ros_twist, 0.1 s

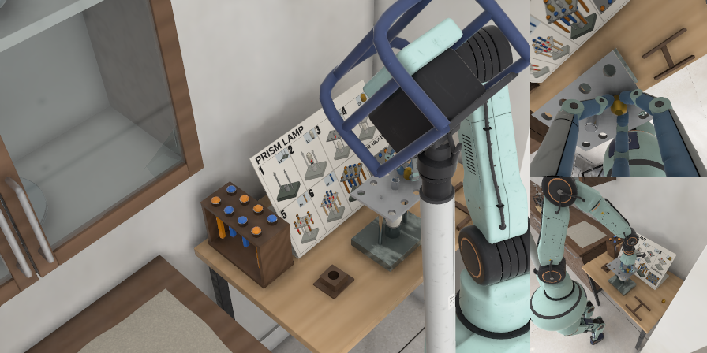R 348 -136 974, -1 0 -100, -86 -52 1, 17, tips 0 -16 146, 16 1 145, -11 14 146. Base. Camera -539 819 2231, 61 -38 -70, -59 -80 -9

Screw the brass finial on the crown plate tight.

twist: {linear: {x: 0.000, y: 0.000, z: 0.000}, angular: {x: 0.00, y: 0.00, z: 0.00}}
gripper: {position: 0.003}
thumb: {thumb_x: 0.000, thumb_y: -0.128, thumb_z: 0.072}
index: {index_x: 0.204, index_y: -0.033, index_z: 0.110}
middle: {middle_x: -0.096, middle_y: 0.229, middle_z: 0.131}
cmd_vel: {linear: {x: 0.000, y: 0.000}, angular: {z: 0.00}}
